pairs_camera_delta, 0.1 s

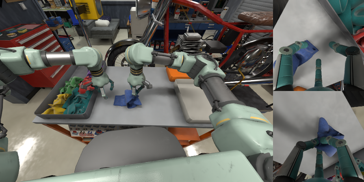R -1 4 554, 0 64 77, -97 17 -15, 5, tips 0 -5 146, 12 6 142, -9 9 147. L -195 7 574, 0 64 77, -96 -20 17, 66, tips 0 41 147, 35 -21 146, -35 -20 147. Base. Head -7 50. Camera 1421, 0 -64 -77

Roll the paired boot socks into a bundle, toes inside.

R: position x=+23 y=-9 z=+2 rotation rx=-0.1 ry=-1.9 rz=-2.3 grip=+28 thumb thumb_x=+0 thumb_y=+30 thumb_z=-23 index index_x=-28 index_y=-15 index_z=-22 middle middle_x=+36 middle_y=-25 middle_z=-35 | L: position x=+0 y=+0 z=+0 rotation rx=+0.0 ry=-0.1 rz=+0.1 grip=+1 thumb thumb_x=+0 thumb_y=+0 thumb_z=+0 index index_x=+0 index_y=+0 index_z=+0 middle middle_x=+0 middle_y=+0 middle_z=+0 | base forward=+0 left=+0 turn_left=+0.0
